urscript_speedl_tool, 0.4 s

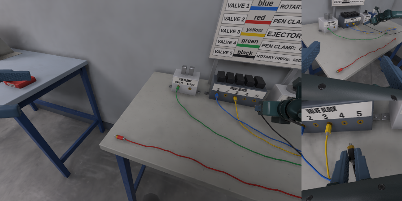R 431 358 405, 11 64 76, 99 -1 -14, 12. L -255 149 220, 87 23 44, 44 6 -90, 110. Base. Head 0 38. Camera 1280, 0 62 79, 100 0 0

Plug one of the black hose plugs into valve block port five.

speedl(in_tool([0.043, 0.044, 0.119, -0.32, 0.00, 0.24]), a=5) # right
rq_move(255) # right
speedl(in_tool([0.000, 0.000, 0.000, 0.00, 0.00, 0.00]), a=5) # left
rq_move(0) # left
set_base([0.000, 0.000, 0.000])
set_head([0.00, 0.00])
